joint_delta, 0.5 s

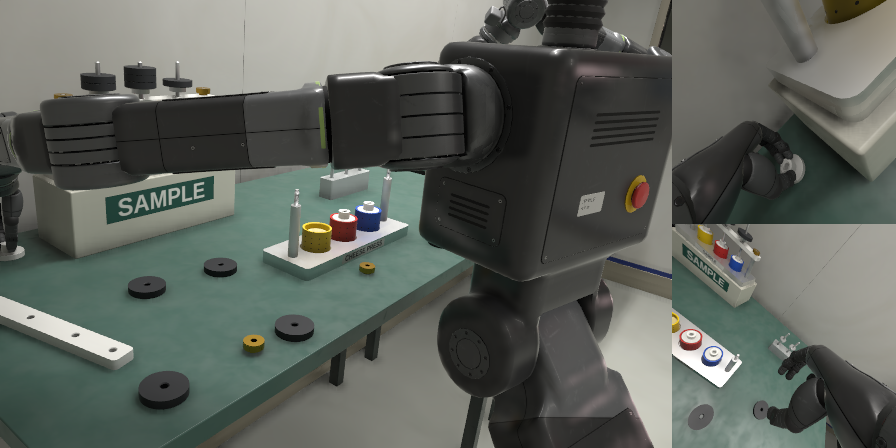R joints 106 73 -75 126 88 -80 36, 393 -254 1132, 1 -1 -100, 94 33 0, 48, tips 15 15 125, 24 78 126, 6 79 125, -10 40 66, -22 40 59. L joints 76 57 -84 49 94 -43 -9, 605 540 879, 0 0 -100, -100 -4 0, 14, tips 15 -33 124, 24 -61 125, 6 -63 125, -9 -41 57, -21 -41 52. Torso joints 304. Base. Camera -389 634 1272, 74 -58 -35, -59 -80 9

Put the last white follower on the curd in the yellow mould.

R481503502505489508501501t500500500i500500500r500500499l500500499 L501503508503494490501486t500491498i499505499m500505499r499499499l500499499 T507 B500500500
